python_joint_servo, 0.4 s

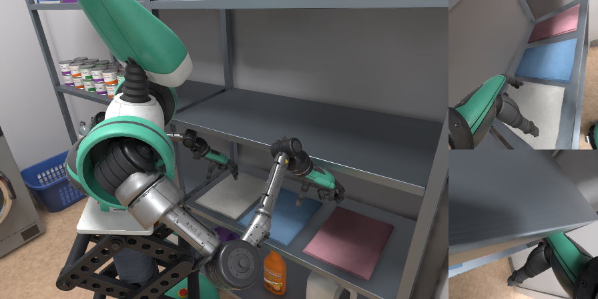R joints 52 25 -47 110 19 -92 50, 547 -67 273, 0 0 -100, 100 0 0, 96, tips 15 -12 123, 23 104 124, 6 106 125, -10 40 67, -21 39 60. L joints -48 28 22 141 24 -47 13, 294 318 141, 2 1 -100, -100 0 -2, 96, tips 15 12 123, 23 -104 124, 6 -106 125, -10 -40 66, -21 -39 60. Torso joints 182. Camera 222 -805 872, 7 88 -47, 99 -12 -7
right.servo_j([0.899, 0.445, -0.816, 1.916, 0.336, -1.612, 0.870])
right.gripper.move(0.096)
right.move_thumb(0.015, -0.012, 0.123)
right.move_index(0.023, 0.104, 0.124)
right.move_middle(0.006, 0.106, 0.125)
right.move_ring(-0.010, 0.040, 0.067)
right.move_little(-0.021, 0.039, 0.060)
left.servo_j([-0.841, 0.493, 0.377, 2.466, 0.419, -0.817, 0.233])
left.gripper.move(0.096)
left.move_thumb(0.015, 0.012, 0.123)
left.move_index(0.023, -0.104, 0.124)
left.move_middle(0.006, -0.106, 0.125)
left.move_ring(-0.010, -0.040, 0.066)
left.move_little(-0.021, -0.039, 0.060)
torso.move(0.182)

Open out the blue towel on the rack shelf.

right.servo_j([0.773, 0.549, -0.826, 2.061, 0.262, -1.558, 0.926])
right.gripper.move(0.089)
right.move_thumb(0.015, -0.004, 0.124)
right.move_index(0.024, 0.097, 0.125)
right.move_middle(0.006, 0.101, 0.125)
right.move_ring(-0.010, 0.040, 0.066)
left.servo_j([-0.607, 0.330, 0.150, 2.348, 0.006, -0.778, 0.251])
left.gripper.move(0.088)
left.move_thumb(0.015, 0.004, 0.124)
left.move_index(0.024, -0.097, 0.125)
left.move_middle(0.006, -0.100, 0.125)
